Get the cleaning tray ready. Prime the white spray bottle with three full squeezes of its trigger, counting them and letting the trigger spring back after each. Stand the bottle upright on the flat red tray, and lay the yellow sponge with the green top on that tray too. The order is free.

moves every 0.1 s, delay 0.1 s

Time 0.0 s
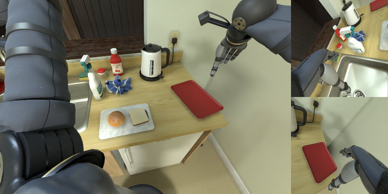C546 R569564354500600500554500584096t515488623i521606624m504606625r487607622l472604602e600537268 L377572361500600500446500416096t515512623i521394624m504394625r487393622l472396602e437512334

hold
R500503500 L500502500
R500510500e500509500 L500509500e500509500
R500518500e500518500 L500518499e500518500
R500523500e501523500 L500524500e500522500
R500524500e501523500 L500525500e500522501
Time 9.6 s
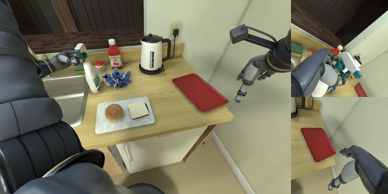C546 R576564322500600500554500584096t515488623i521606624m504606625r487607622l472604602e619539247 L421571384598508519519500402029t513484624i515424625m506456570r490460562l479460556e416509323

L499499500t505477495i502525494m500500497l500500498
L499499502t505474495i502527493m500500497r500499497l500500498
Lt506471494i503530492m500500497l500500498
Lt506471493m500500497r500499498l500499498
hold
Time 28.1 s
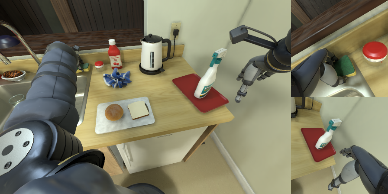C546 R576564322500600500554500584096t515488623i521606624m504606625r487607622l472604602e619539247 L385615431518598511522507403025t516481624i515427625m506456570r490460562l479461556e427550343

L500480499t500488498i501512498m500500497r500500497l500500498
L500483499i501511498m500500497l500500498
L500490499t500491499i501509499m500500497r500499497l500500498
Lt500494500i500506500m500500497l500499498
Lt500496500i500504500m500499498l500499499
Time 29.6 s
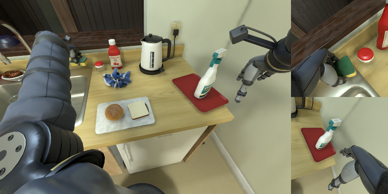C546 R576564322500600500554500584096t515488623i521606624m504606625r487607622l472604602e619539247 L388601428520598506498507400028t515484625i515425626m506456571r490459564l479461557e424543341

L524472486500519499500t500488499i501511499m500500497r500500497l500499498
L532470484500519499500t501488498i501512498
L536470482500518500500t501490499i501510499m500500497r500500497l500500498
L540471483499517500500t501493499i501507499m500500497l500500498
L542473484499517500500t500495499i500505499m500500498r500499498
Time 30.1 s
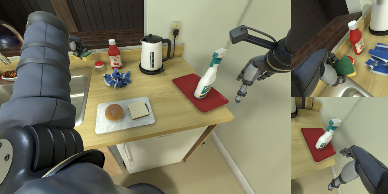C546 R576564322500600500554500584096t515488623i521606624m504606625r487607622l472604602e619539247 L406584419521598499461507408024t515480624i515428626m506456567r490459560l479460555e433526340

L544477484499516500500t500496499i500504499m500500501r500499500l500499500
L546481482499515500500r500500502l500500501e529472492
L548483482499513500500t500496500i501504500m500500503l500500502
L550485482500512500500m500500503r500501503l500501502
L551487483500512500500m500500503l500500502
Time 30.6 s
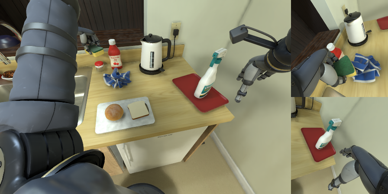C546 R576564322500600500554500584096t515488623i521606624m504606625r487607622l472604602e619539247 L429574411520598494440507420028t515483624i514425626m506457569r490459561l479460555e446513337

L551489486499512500500
L551492489499511499500i500505499m500500502r500500501l500500501
L552496490499509499500t500495499r500500501l500500501
L553498490500509500500
L554500489500509500500i501506499
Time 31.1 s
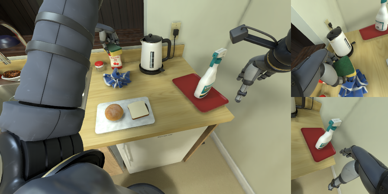C546 R576564322500600500554500584096t515488623i521606624m504606625r487607622l472604602e619539247 L457570404518598490425507434029t515484625i514424626m506457572r490460564l478460558e465505331

L553503489499508500500t501490499i501509499m500500499
L551507490499508500500t501486498i502514498m500500497r500499498l501500498
L550509491500507500500t501483498i502516497r500500497e524501491
L551510492500507499500t501486498i502513498m500500497l501499498
L552511493500507499500t501491499i501508499m500500497r499500497l500500498
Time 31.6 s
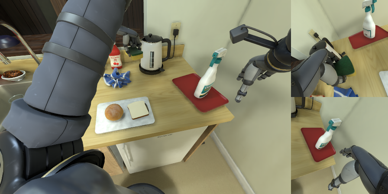C546 R576564322500600500554500584096t515488623i521606624m504606625r487607622l472604602e619539247 L489573398516598486415507447021t515479624i515430625m506457569r491459562l479460556e484505325

L554514494500506500500t500495499i500505499m500500497l500500498
L554517495500506500500t500496499i500504499m500499498l500500498e515505495
R500500500 L554518495500506500500i500504499m500499500r500499500l500500499e504501498
L551518497500505500500t500496500m500500502r500499501l500500501e503504502
L550520497501505499500i500504500m500500503r500500502l500500502e509512504
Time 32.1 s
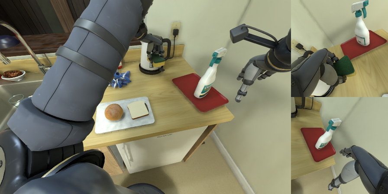C546 R576564322500600500554500584096t515488623i521606624m504606625r487607622l472604602e618539247 L515582396514598484410506457025t515481624i515427626m506456567r490459560l479460554e490507324

L550523498501505499500t500496500m500501503r500500503l500500503e517521503
L551525498500505500500m500500503e523528503
L550526499500504500500r500500502l501501502e523531503
L547527498501504499500m500500502e519534504
L544528499501504499500i501505499r500501501e514537506
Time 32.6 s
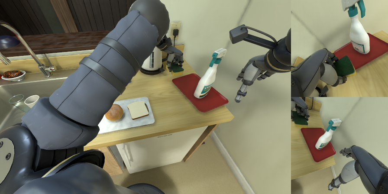C546 R576564322500600500554500584096t515488623i521606624m504606625r487607622l472604602e618539247 L545596395513598483406506466028t515483625i514425626m506456571r490459563l479461557e502524326

L542528501500504499500l500500501e510540508
L535528502500503499500m500500501r500500501e505539510
L526528502500502500500r500500501
L516523502501501500500t501493499i501508499
L510518501501501499500t501492499i501509499m500500499r500500499l500500499
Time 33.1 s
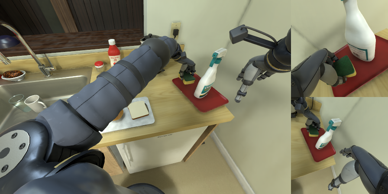C546 R575564322500600500554500584096t515488623i521606624m504606625r487607622l472604602e618539247 L562611395512598482404506471028t515483625i515424626m506457572r490459565l479461558e504542330

L504514501t501491499m500500498r500500498l500500498
L501512501i500509499m500500497r500500497
L500509501i500508499m500500497l501499498
L499507500t500493499i500506499
Lt500494499m500499500
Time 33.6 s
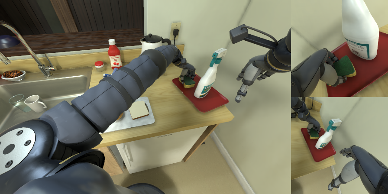C546 R576564322500600500554500584096t515488623i521606624m504606625r487607622l472604602e619539247 L564618396512598483404507472026t515482625i514427626m507457569r490460562l479460556e503550332

Lt500495499i501505499m500500501r500500501l500500501
Lm500500502
Li501505500m500500502r500500502
Lt500495500i500504500l500501501
L500498500t500502501i500497501m500500502
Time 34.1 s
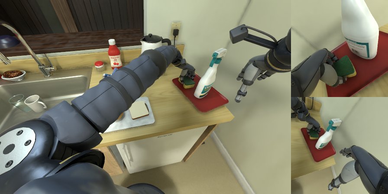C546 R576564322500600500554500584096t515488623i521606624m504606625r487607622l472604602e619539247 L564618396512598483404507472028t515483624i515425626m507456571r490460563l479460557e503550332

L500497499t500514501i500485501m500500502r500500502l500500502
Lt500522500i500477500m500500503r500500502l500500502
L500499500t501520499i501478498r500500502
Li501487498
L499500500t500504499i500496499
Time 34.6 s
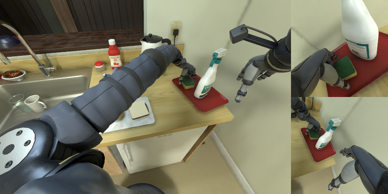C546 R576564322500600500554500584096t515488623i521606624m504606625r487607622l472604602e619539248 L564617396512598483404507472065t515507625i515399625m507456574r490460566l478461559e503550332

L500496500
L501490501i500501500
L500482501t500499500
L499475501
L498468501
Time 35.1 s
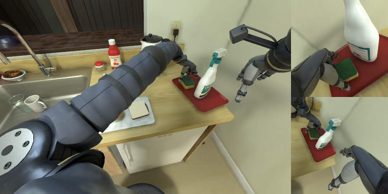C546 R576564322500600500554500584096t515488623i521606624m504606625r487607622l472604602e619539247 L564610396513598483404507472065t515507624i515399625m507456574r490460566l478461559e503545331

L497465502
L495462503e494479501
L493462504e491480502
L494469503
L496479502
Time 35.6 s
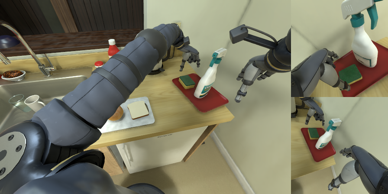C546 R576564322500600500554500584096t515488623i521606624m504606625r487607622l472604602e619539247 L561591398513598483404507472065t515507624i515399625m507456574r490460566l478461559e501535331

L497489501
L499497500
hold
hold
hold
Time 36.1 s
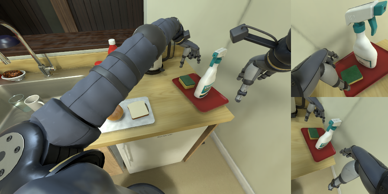C546 R576564322500600500554500584096t515488623i521606624m504606625r487607622l472604602e619539247 L560588398512598483404507472065t515507624i515399625m507456574r490460566l478461559e500534331

hold
hold
hold
hold
hold
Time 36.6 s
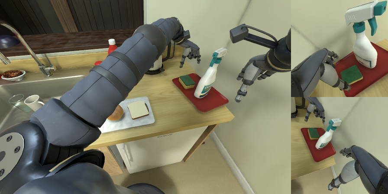C546 R576564322500600500554500584096t515488623i521606624m504606625r487607622l472604602e619539247 L560588398512598483404507472065t515507624i515399625m507456574r490460566l478461559e500534331

done
